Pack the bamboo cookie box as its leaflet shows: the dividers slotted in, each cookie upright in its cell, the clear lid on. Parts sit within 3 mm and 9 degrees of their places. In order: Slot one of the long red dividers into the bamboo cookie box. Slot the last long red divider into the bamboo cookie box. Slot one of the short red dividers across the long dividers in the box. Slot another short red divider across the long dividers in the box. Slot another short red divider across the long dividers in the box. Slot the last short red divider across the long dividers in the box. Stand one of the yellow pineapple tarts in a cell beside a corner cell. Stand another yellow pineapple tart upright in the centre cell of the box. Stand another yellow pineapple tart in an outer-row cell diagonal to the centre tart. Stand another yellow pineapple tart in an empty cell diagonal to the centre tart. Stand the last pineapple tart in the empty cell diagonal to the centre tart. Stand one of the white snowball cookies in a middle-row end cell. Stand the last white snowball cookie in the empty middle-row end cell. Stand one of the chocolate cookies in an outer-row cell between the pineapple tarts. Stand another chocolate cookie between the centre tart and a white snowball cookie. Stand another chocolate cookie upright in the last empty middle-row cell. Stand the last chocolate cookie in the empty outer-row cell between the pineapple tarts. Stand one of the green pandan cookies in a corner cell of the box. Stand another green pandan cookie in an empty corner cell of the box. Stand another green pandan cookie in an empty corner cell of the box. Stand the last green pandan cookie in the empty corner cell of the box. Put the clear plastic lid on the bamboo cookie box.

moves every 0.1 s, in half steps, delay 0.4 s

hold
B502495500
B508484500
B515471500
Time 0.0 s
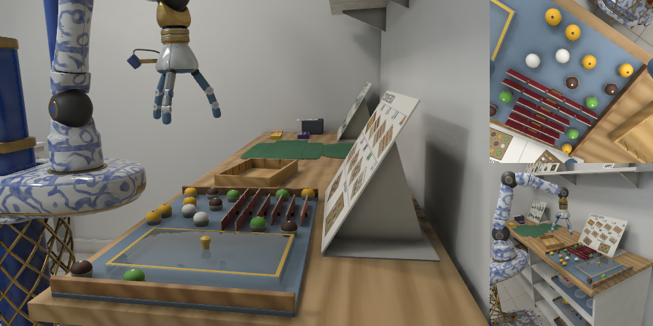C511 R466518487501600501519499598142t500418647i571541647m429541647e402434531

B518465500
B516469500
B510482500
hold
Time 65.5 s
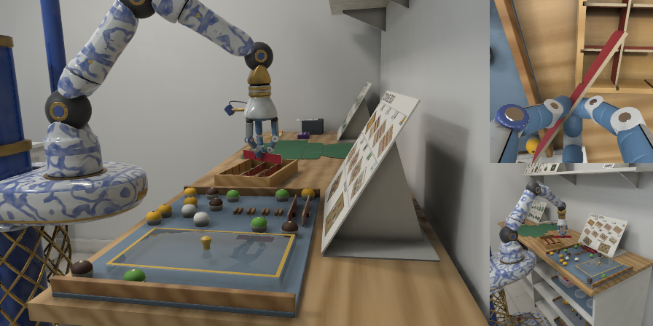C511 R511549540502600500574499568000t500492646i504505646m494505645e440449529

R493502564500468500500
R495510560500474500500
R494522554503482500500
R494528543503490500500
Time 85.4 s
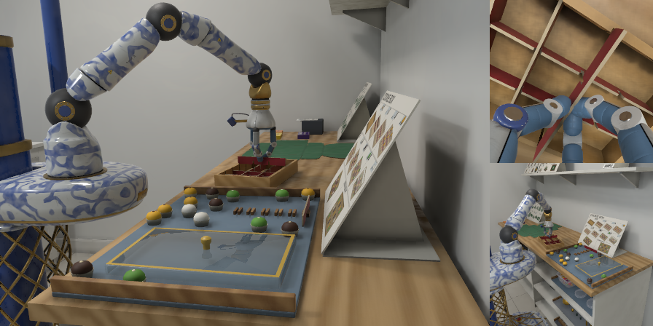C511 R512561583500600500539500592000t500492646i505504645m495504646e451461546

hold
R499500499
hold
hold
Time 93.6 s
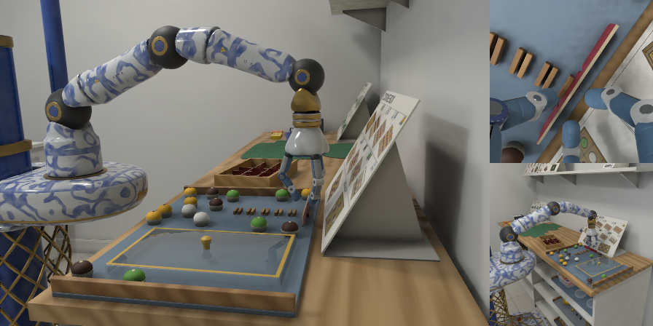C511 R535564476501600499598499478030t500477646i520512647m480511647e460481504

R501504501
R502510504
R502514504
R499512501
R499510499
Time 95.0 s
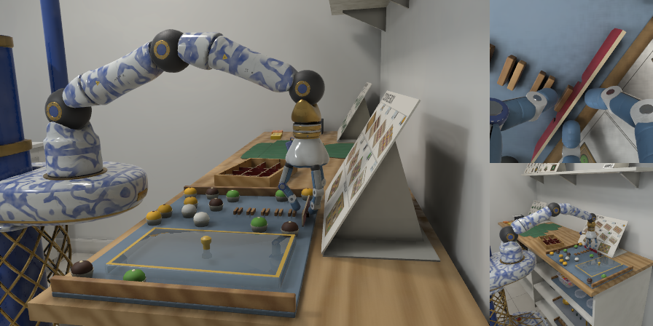C511 R535569477501600499598499478028t500478646i519511647m481511647e461483504

Rt500505500i495498500m504497500
Rt500505500i495497500m501500500
Rt500505500i501500500m500500499
Rt500505500i502501500
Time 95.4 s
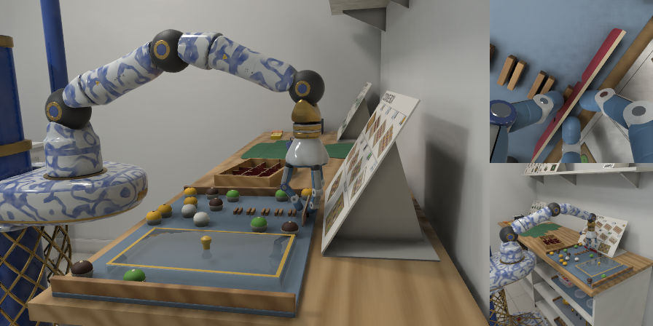C511 R535569477501600499598499478016t500485647i514508647m485509647e461483504

Rt500504498i494496497m507496497
Rt500512493i481489489m519489490
Rt500513491i480488487m519489488
R500500500t500512493i487490491m512492493
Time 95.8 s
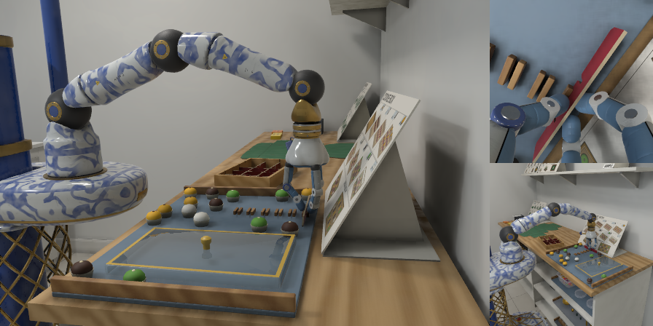C511 R535569477501600499598499478011t500490647i511507647m486508647e461483504

Rt500515491i486489490m512491492
Rt500517490i484487488m514490490
R497500500i484487487
Rt500517489m514489489
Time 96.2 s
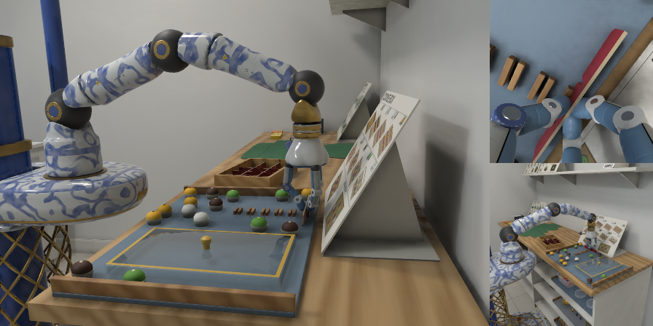C511 R535569477501600499598499478000t500491646i505505644m493505644e461483504

hold
hold
Ri485486488m513489490
hold
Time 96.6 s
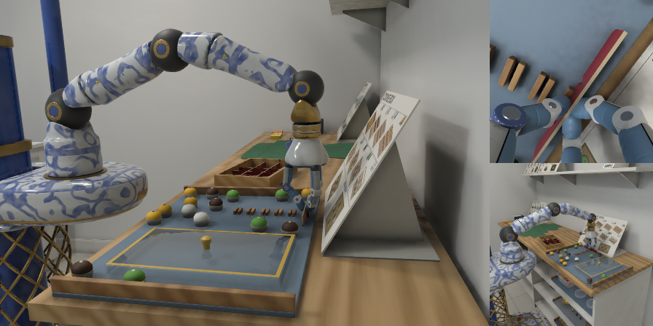C511 R535569477501600499598499478000t500491646i505504644m493504644e461482504

hold
R500492500
R500482500i486485487m513488490
R501470501
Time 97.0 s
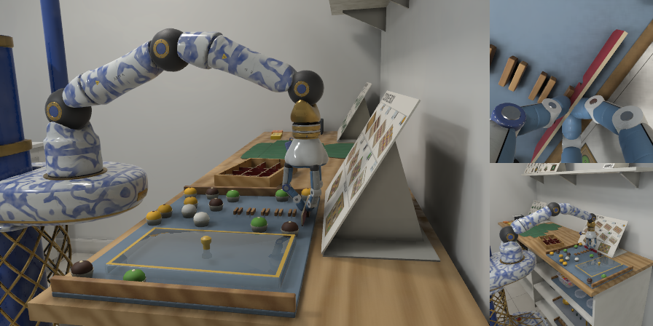C511 R535569477501600499598499478000t500491645i505504644m493504644e461482504

R502462504
R497454519
R495450536t500518489i487485488m512488491
R492448557500496500500
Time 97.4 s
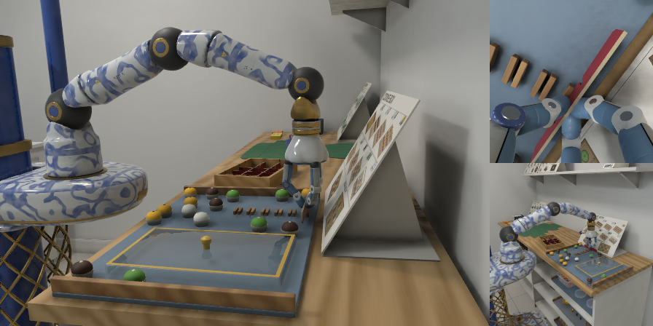C511 R535566477501600499598499478000t500490646i505504644m493504644e460481504

R489452571500492500500
R490462583501482501500t500520487i486484486m513488489
R490474588501472501500t500519488i487485488m511488490
R488486591500466500500i488484488
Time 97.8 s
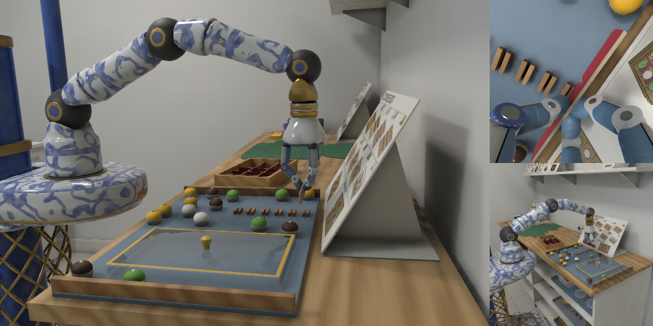C511 R534556484501600499598498479000t500490646i505503644m493504644e458473508

R486494590500464500500t500520488m511488491
R487496588501462501500
R489496587500462503500t500520487m510488491
R489496590500464500500
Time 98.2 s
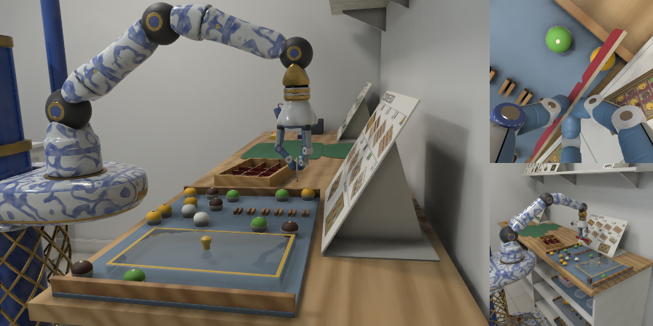C511 R532550502502600499600498497000t500490646i505503644m493503644e454464517

R488496591500464500500
R486496590501464501500t500521487i489484489
R486496590501462501500
R486498590500462500500
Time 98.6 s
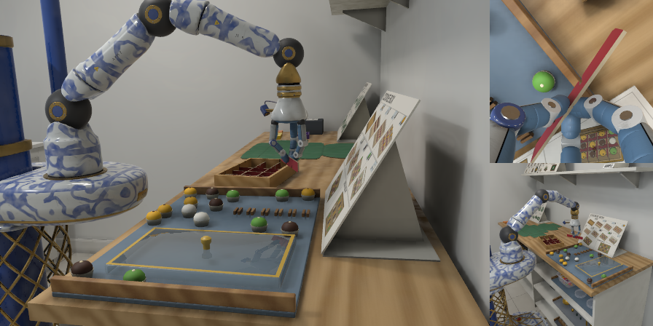C511 R529549521502600499597498524000t500490646i505503644m493503644e451460523

R483500590500464500500
R483502590501464501500t500521486m509488492
R486500587501464501500
R487500586500464500500
